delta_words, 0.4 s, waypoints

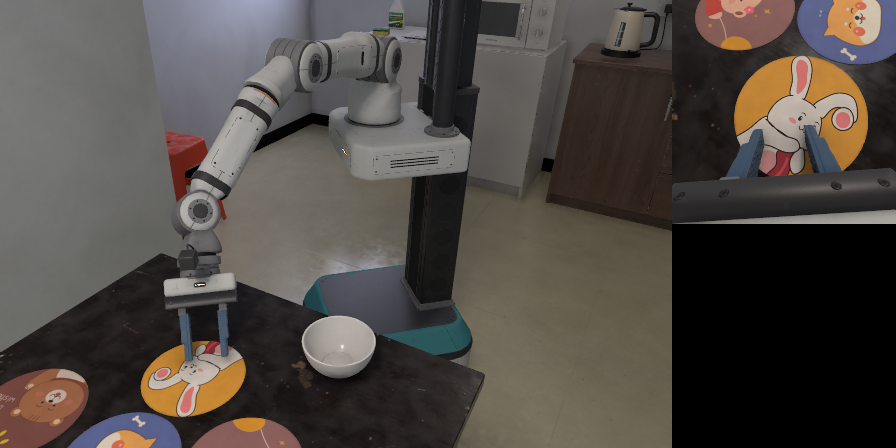R -210 595 640, 11 80 -59, -98 0 -19, 45. Camera 1358, 0 49 87, 100 0 0

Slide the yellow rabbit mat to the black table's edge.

R right 44 down 3 away 43 tipaway 0
